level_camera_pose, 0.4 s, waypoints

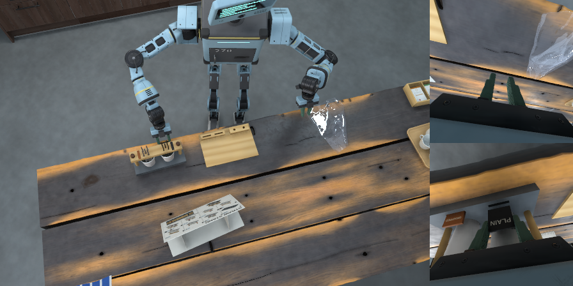R -288 1897 823, 14 86 -50, 96 0 28, 49. L 504 1738 938, 9 94 -33, 97 0 25, 26. Base. Camera 2741, 0 92 40, 100 0 0
R428974456514586450596500528049 L626934484509594467597500525026 B500500500

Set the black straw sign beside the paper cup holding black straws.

R428975456515586450596500528039
